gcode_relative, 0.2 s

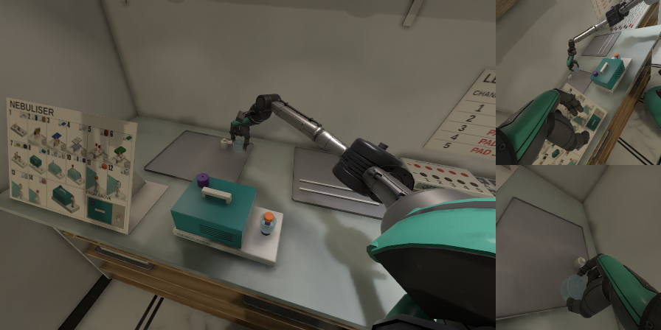R 680 -357 905, 1 0 -100, 97 26 1, 28, tips 15 17 124, 15 76 125, 7 44 64, -9 41 57, -21 40 52. L 494 194 1178, -2 1 -100, -31 95 1, 38, tips 15 -20 124, 24 -73 125, 6 -73 125, -10 -40 66, -22 -39 59. Base. Head -31 33. Camera 131 -46 1308, 65 -43 -63, -50 -86 6

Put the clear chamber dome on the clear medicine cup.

T1 G91 G1 X-0.7 Y-0.4 Z45.6 A0.0 B0.0 C0.0 S13.3
T1 M100 (middle) 0.0 1.0 -0.7
T1 M100 (ring) -0.9 0.9 -0.8
T2 G91 G1 X0.0 Y0.0 Z0.0 A0.0 B0.0 C0.0 S38.1
